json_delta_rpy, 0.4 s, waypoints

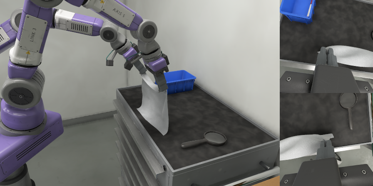R 307 -542 200, 24 -24 -94, -70 -71 0, 3. L 438 -402 202, 43 -42 -80, -70 -71 0, 6. Camera -426 -787 547, 82 38 -44, 41 -91 -1

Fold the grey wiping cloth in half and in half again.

{"right": {"position": {"x": 35.3, "y": -34.6, "z": -55.6}, "rotation": {"roll": -0.2, "pitch": -0.1, "yaw": -0.1}, "grip": 0.06}, "left": {"position": {"x": 33.9, "y": -33.2, "z": -55.3}, "rotation": {"roll": -7.1, "pitch": -6.5, "yaw": -2.4}, "grip": 0.05}}
